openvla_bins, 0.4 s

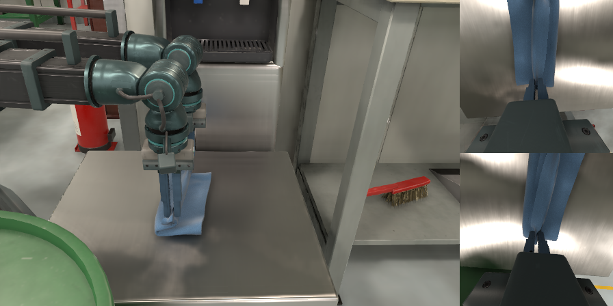R -105 103 658, -3 85 52, 100 1 5, 6. L -93 24 789, -3 85 52, -100 -1 -5, 5. Camera 909, 3 -85 -52

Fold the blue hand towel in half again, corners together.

132 128 128 128 128 128 13 134 128 128 128 128 128 17
